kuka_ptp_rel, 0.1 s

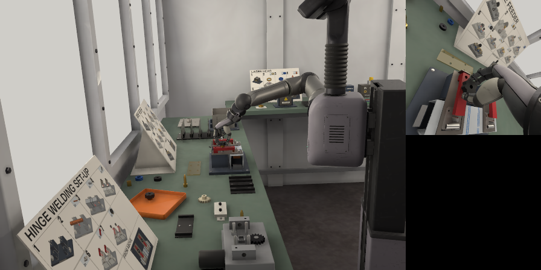R joints 149 76 25 119 -113 -55 57, 482 -293 966, -1 0 -100, 99 -17 -1, 24, tips 12 20 104, 19 58 105, 2 55 104, -9 36 48. Torso joints 772. Base. Camera 110 1194 1403, 28 -92 -25, -96 -28 -5

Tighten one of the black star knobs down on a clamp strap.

PTP_REL {A1 -2.79, A2 -5.35, A3 1.72, A4 -1.28, A5 2.15, A6 -5.72, A7 13.12}
GRIP(9.0)
